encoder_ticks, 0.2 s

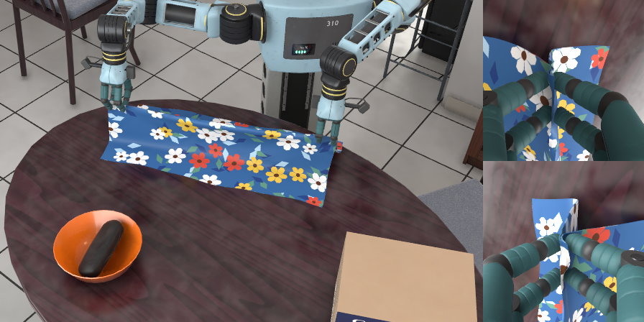R joints 87 115 -66 104 -85 99 10, 292 -586 881, 17 -6 -98, -92 35 -18, 0, tips 18 -6 128, 19 9 127, -19 9 128, -19 -6 127. L joints 137 -5 -128 76 -38 65 36, 493 -59 881, 17 -6 -98, 92 -35 18, 0, tips 19 -4 128, 19 -19 129, -19 -16 130, -19 -4 127. Torso joints 489. Camera 1665 -465 1981, -71 11 -69, 14 99 2
3037,3360,1292,3233,1077,3178,2166,0,18,-6,128,19,9,127,-19,9,128,-19,-6,127,3605,1992,587,2916,1618,2783,2455,0,19,-4,128,19,-19,129,-19,-16,130,-19,-4,127,489

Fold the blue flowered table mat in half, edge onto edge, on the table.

3057,3227,1365,3118,1017,3221,2161,0,18,17,112,19,-23,104,-19,-26,101,-19,28,101,3572,1966,613,2762,1579,2842,2424,0,19,-28,109,19,20,103,-19,27,99,-19,-37,95,488
